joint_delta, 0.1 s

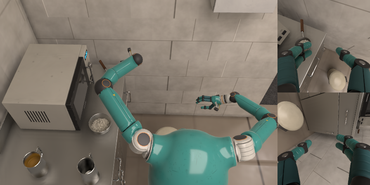R joints 59 58 -65 77 139 -46 -87, 530 -147 833, 13 83 -55, 7 54 84, 59, tips 0 -39 145, 12 38 146, -12 38 146. L joints 116 68 -104 87 -109 60 -17, 672 345 1086, 63 27 -73, 37 -93 -2, 59, tips 0 39 146, 12 -37 147, -12 -37 147. Torso joints 472. Camera -552 185 2309, 62 5 -78, 5 -100 -3

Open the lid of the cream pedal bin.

R459433548377529447406501t500500500i500500500m500500500 L462460498435456461527501t500500500i500500500m500500500
